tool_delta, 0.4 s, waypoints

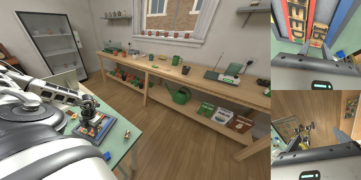R 439 133 -101, 0 100 0, 77 0 -64, 110. L -250 507 281, -8 98 -18, 92 0 -39, 41. Base. Head 40 36. Camera 1374, 0 59 81, 100 0 0

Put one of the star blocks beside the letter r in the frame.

L501500505500500500490 B500500500
